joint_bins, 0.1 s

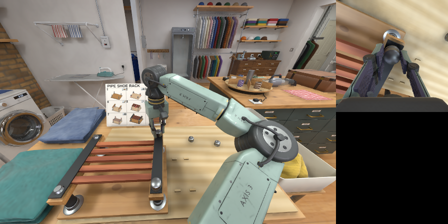R joints 73 107 -66 108 -66 107 -145, 631 -108 165, 0 0 -100, 13 -99 0, 30. Torso joints 618. Base. Camera 241 -28 510, 81 -26 -52, -31 -95 0

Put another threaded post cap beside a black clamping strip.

131 134 124 128 132 122 169 1 128 128 128 128
